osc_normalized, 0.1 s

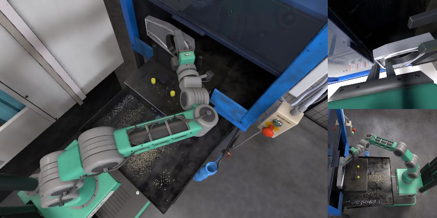R 715 20 503, 62 78 3, -2 5 -100, 19. Camera 283 -311 1059, 29 29 -91, 66 -75 -3

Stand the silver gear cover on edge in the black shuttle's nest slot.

[-0.007, -0.012, -0.004, 0.000, 0.000, 0.000, 1.00]
